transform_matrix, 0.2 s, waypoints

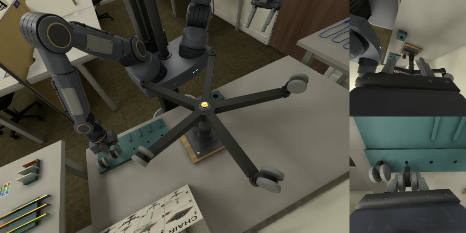R 273 -526 761, 21 -2 -98, 12 99 1, 43. L 333 294 1025, 9 -56 -82, 99 17 -1, 62. Base. Camera 756 -364 1426, -56 22 -80, 57 80 -18
right matrix: -0.971 0.119 0.208 0.273 0.118 0.993 -0.019 -0.526 -0.209 0.007 -0.978 0.761; gripper: 0.043
left matrix: -0.144 0.986 0.087 0.333 0.810 0.168 -0.562 0.294 -0.569 -0.011 -0.823 1.025; gripper: 0.062
base: 0.000 0.000 0.000

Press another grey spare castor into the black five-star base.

right matrix: -0.971 0.118 0.208 0.281 0.117 0.993 -0.018 -0.520 -0.209 0.007 -0.978 0.798; gripper: 0.034
left matrix: -0.144 0.986 0.087 0.333 0.810 0.168 -0.562 0.294 -0.569 -0.011 -0.822 1.025
